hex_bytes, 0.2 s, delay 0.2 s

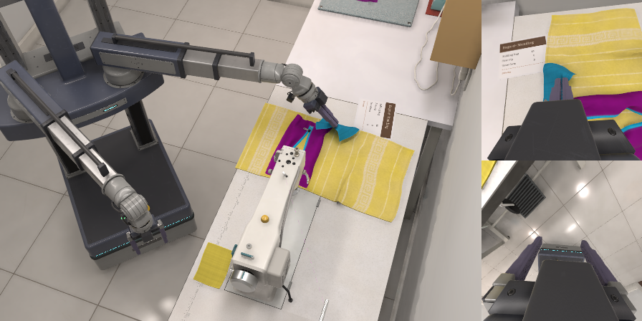R -399 1573 786, 0 100 0, -91 0 -41, 80. L 207 1519 1198, 59 77 -23, -36 0 -93, 2. Camera 2355, -6 82 57, 100 7 0

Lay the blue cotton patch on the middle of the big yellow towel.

8008008008008008000007E49FB88A7F371D809F13
